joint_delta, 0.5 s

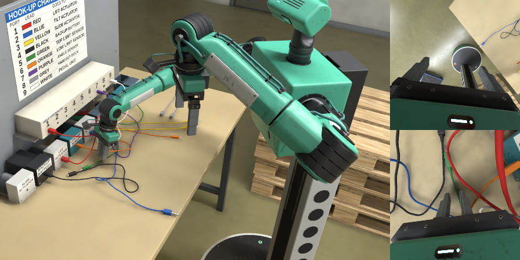R joints 49 44 -63 83 61 -71 6, 666 -304 833, 19 11 -98, 46 -89 0, 21. L joints 131 52 -94 95 119 -115 49, 506 319 1403, 0 0 -100, 0 -100 0, 110. Torso joints 718. Base. Camera 753 1182 1968, -25 -79 -56, -96 25 8

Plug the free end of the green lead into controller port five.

R509463491444493492484510 B500500500
